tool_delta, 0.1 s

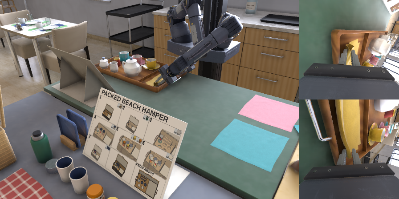R 166 671 1502, -55 70 45, -54 -71 45, 18. L 34 671 1341, -55 71 45, -54 -71 45, 13. Base. Camera 711, -2 51 86, 100 3 0

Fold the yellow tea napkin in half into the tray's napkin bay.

R500500496500500500501 L500500497 B500500500
